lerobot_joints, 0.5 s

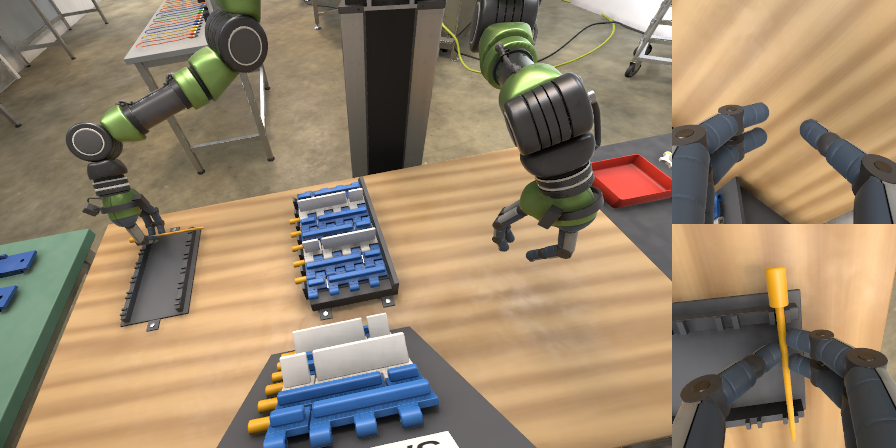R joints 45 10 71 34 -69 105, 438 -512 34, -8 -3 -100, -93 -35 8, 2, tips 0 -10 145, 12 9 145, -12 9 146. L joints 0 -7 105 -30 -81 -119, 443 265 122, -4 -7 -100, 49 87 -9, 25, tips 0 22 145, 12 -20 146, -12 -21 147. Torso joints 793. Base. Camera 791 58 576, -61 -20 -77, -19 98 -10
{"right_j1.pos": 45.0, "right_j2.pos": 10.2, "right_j3.pos": 71.0, "right_j4.pos": 34.2, "right_j5.pos": -68.7, "right_j6.pos": 105.2, "right_grip.pos": 2, "right_thumb_x.pos": 0.0, "right_thumb_y.pos": -9.6, "right_thumb_z.pos": 145.1, "right_index_x.pos": 11.5, "right_index_y.pos": 9.4, "right_index_z.pos": 145.5, "right_middle_x.pos": -11.5, "right_middle_y.pos": 9.5, "right_middle_z.pos": 145.9, "left_j1.pos": 0.0, "left_j2.pos": -6.9, "left_j3.pos": 105.3, "left_j4.pos": -30.4, "left_j5.pos": -80.7, "left_j6.pos": -119.2, "left_grip.pos": 20, "left_thumb_x.pos": 0.0, "left_thumb_y.pos": 21.6, "left_thumb_z.pos": 145.5, "left_index_x.pos": 11.5, "left_index_y.pos": -20.4, "left_index_z.pos": 146.1, "left_middle_x.pos": -11.5, "left_middle_y.pos": -20.8, "left_middle_z.pos": 146.8, "t1.pos": 793.2, "forward.pos": 0.0, "left.pos": 0.0, "turn_left.pos": 0.0}

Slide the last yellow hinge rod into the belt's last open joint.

{"right_j1.pos": 42.2, "right_j2.pos": 3.0, "right_j3.pos": 82.9, "right_j4.pos": 32.7, "right_j5.pos": -71.0, "right_j6.pos": 110.5, "right_grip.pos": 0, "right_thumb_x.pos": 0.0, "right_thumb_y.pos": -4.5, "right_thumb_z.pos": 142.9, "right_index_x.pos": 11.5, "right_index_y.pos": 5.2, "right_index_z.pos": 143.7, "right_middle_x.pos": -11.5, "right_middle_y.pos": 5.5, "right_middle_z.pos": 144.6, "left_j1.pos": 0.1, "left_j2.pos": -6.9, "left_j3.pos": 105.3, "left_j4.pos": -30.4, "left_j5.pos": -80.7, "left_j6.pos": -119.3, "left_grip.pos": 20, "left_thumb_x.pos": 0.0, "left_thumb_y.pos": 21.8, "left_thumb_z.pos": 145.1, "left_index_x.pos": 11.5, "left_index_y.pos": -20.5, "left_index_z.pos": 146.1, "left_middle_x.pos": -11.5, "left_middle_y.pos": -20.6, "left_middle_z.pos": 146.7, "t1.pos": 793.2, "forward.pos": 0.1, "left.pos": 0.0, "turn_left.pos": 0.0}
